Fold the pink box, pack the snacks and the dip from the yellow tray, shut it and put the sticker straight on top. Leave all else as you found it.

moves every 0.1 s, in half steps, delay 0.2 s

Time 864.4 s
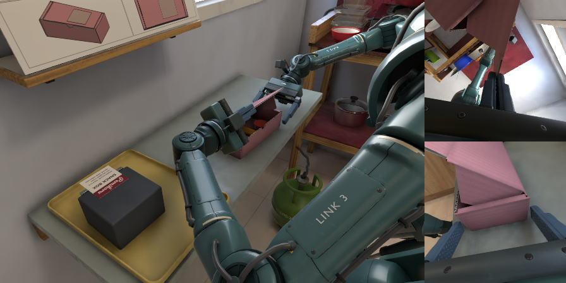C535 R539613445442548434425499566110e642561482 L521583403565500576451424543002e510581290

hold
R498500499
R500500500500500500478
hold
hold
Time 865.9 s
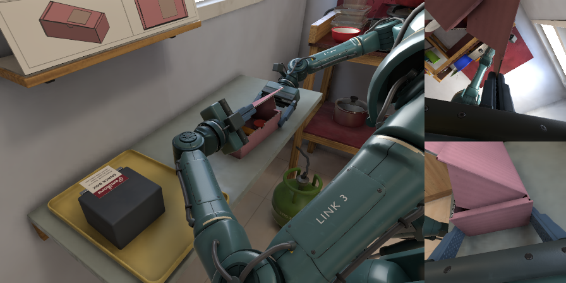C535 R537615443442548434425499566100e640562482 L521583403565500576451424542002e510581290

L502502501508502509500
L502502499512500514500
L502504499516500517500
L502504499517500520500
L500506500518500522500
L502506501522500525500
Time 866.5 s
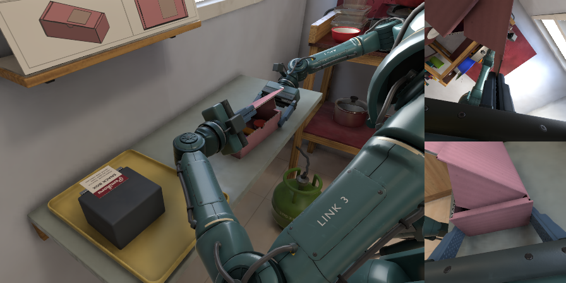C535 R537615443442548434425498566100e640562482 L522583403565500576458417536002e511582290

L502506501523500526500
L500506500525500528500
L500506500527500529500
L499506502527500529500
L499506504525500528500e505510504
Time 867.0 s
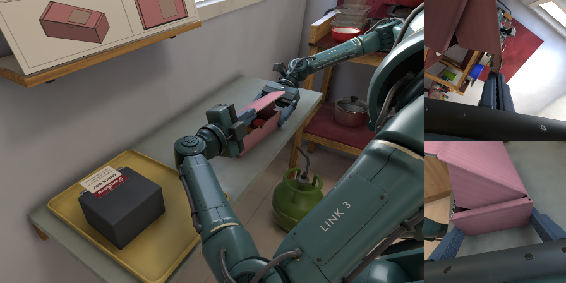C535 R537615443441547435425498566100e640563482 L522585403566500576475406522002e513586291

L497508503525500528500
L497508503527498529500
L497506503527498529500
L494506505525498528500
L494506505525500528500
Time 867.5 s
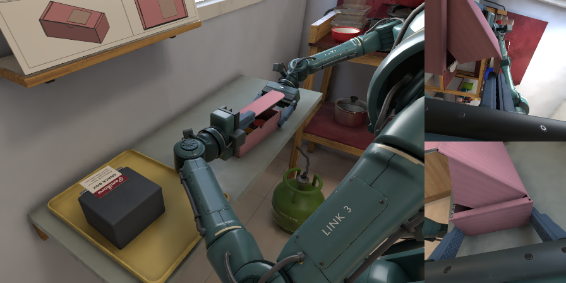C535 R537615443441547435425499567100e640563482 L522587403566500575503400497002e515589292

L497508503525500528500
L497508503525500528500
L494508505523498526500
L494506505522498525500
L494506505522500525500
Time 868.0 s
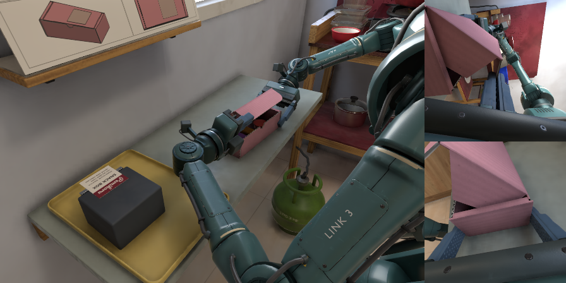C535 R537615443441547434425499566100e640563482 L521589403566500575526406478002e518593295

L494506505522500525500
L494506505522500523500e504506507
L495504503518500518500
L498502501513500512500
L499500502
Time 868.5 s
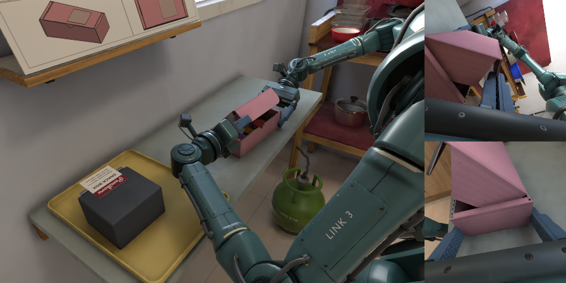C535 R537615443441547434425499566100e640563482 L520592405566501575547422459002e519596298

L500498500503500503500
hold
hold
hold
hold
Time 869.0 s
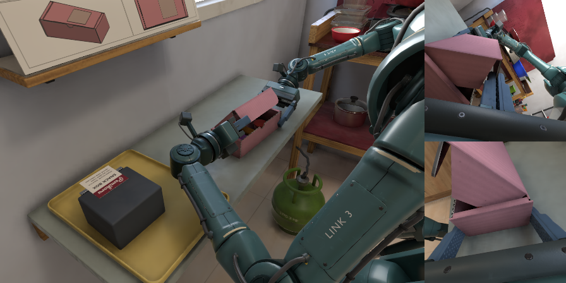C535 R537615443441547434425498566100e640563482 L520592405566501575552427456002e520596298

L501498498497500495500
L502496499493500489500
L503494497486500483500
L506494495482500478500
L506494495478500475500
L506492495478500475500
L506492495480500477500
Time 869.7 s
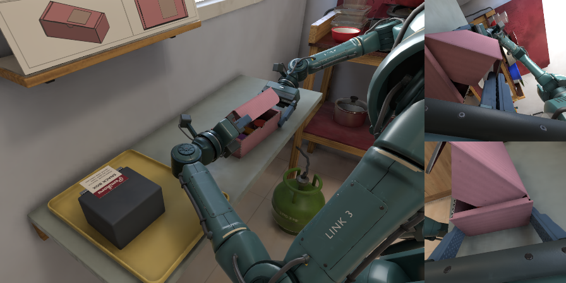C535 R537615443441548434425498566100e640562482 L520591404565500576542417464002e519595297

L503492497480500477500
L503492497480502477500
L503490497480502477500
L505492497482502478500
L503492497483502480500
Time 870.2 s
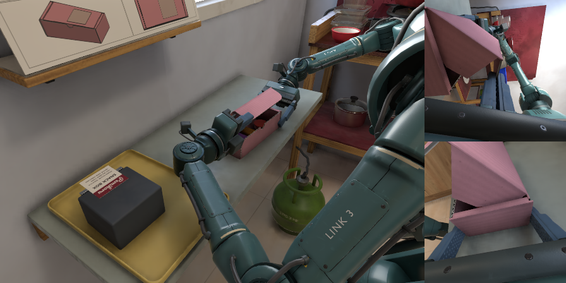C535 R537615443442548434425499566100e640562482 L521589403565500576522404481002e517592294

L502494499488502486500
L502496499492502491517
hold
hold
hold
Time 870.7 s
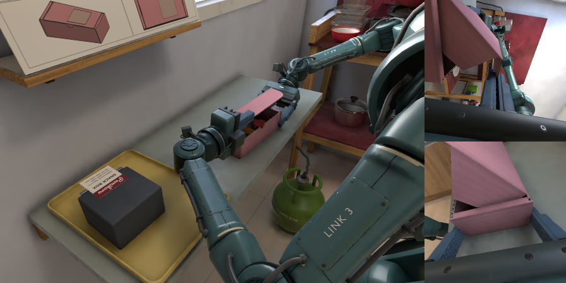C535 R537615443442548434425498566100e640562482 L522587403565500576506400495002e516590293

hold
hold
L498500499500500500500
hold
L500500500500500500517
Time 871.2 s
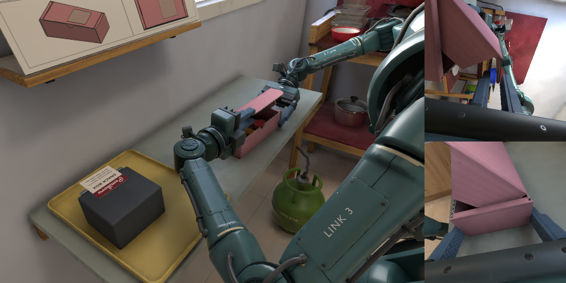C535 R537615443442548434425499566100e640562482 L522587403565500576506400495018e516590293

hold
hold
hold
hold
hold
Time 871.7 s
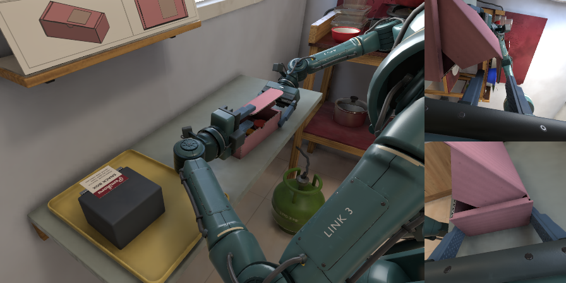C535 R537615443442548434425499566100e640562482 L522587403565500576506400495036e516590293

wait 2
L499500498499500504500
L497500497498500508500
L494498494498500512500e488482492
L491498489499500516500
L490498486498502520500
L489496488498502520500
L489494488498502520500
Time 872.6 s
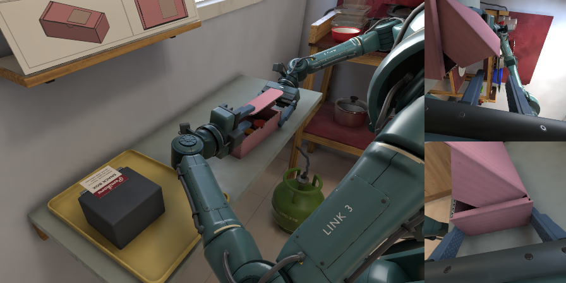C535 R537615443442548434425499566100e640562482 L521587402565506576514401496036e514587291

L488494486497502522500
L486492483497502524500
L488490486497504524500
L490488491497506524500
L494488494496506526500
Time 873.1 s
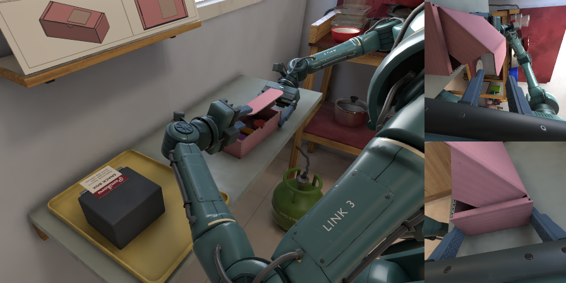C535 R537615443442548434425499566100e640562482 L518585398564521574534406498036e511581288

L497486497496506526500
L498484499496506526500
L501482504496508526500
L500482506496508528500
L500482506496508528500
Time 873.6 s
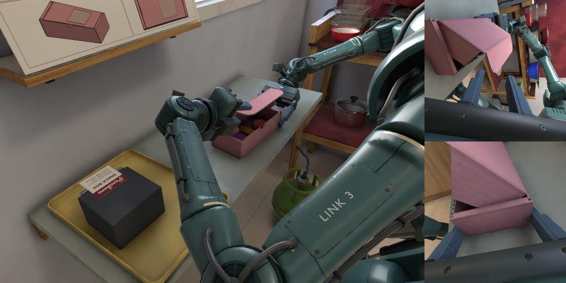C535 R537615443442548434425499566100e640562482 L516582396560539570555417498036e506575288

L500482506496510528500
L500484508496512526500
L501490509494512525500
L503494509494512525500
L507496512494514527500
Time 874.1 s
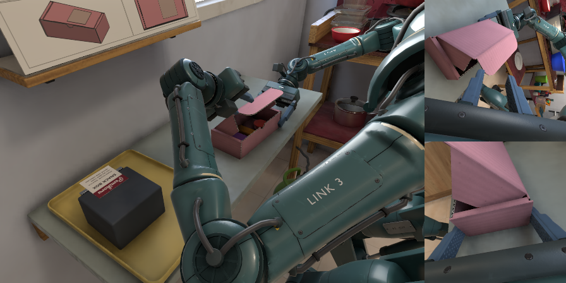C535 R537615443442548434425499566100e640562482 L516577398555554564573431496036e501571294

L507496517494516527500
L511498520493518529500
L514500523491518529500
L515500526489520528500
L516500530489520528500
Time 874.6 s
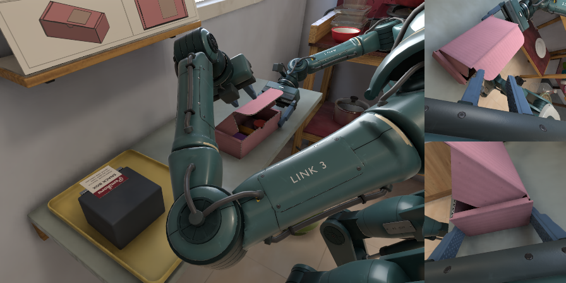C535 R537615443442548434425499566100e640562482 L518576402546572552587453488036e496568305

L516500530491520529500
L518500531489518528500
L517500528490518526500
L517502528489518524500
L517506526489518522500
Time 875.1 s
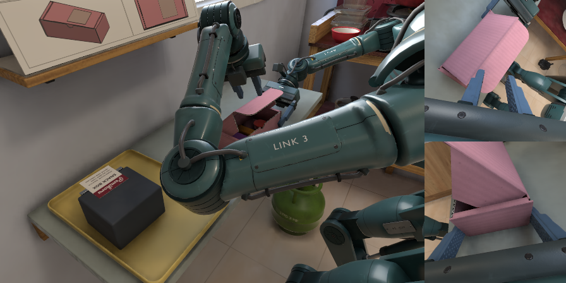C535 R537615443442548434425499566100e640562482 L522576410533587537594475475036e493564324

L519506527487520521500
L519508527487522523500
L518508529485524523500e508458563
L518508531483524522500e509446561
L517508528483524520500e510444557
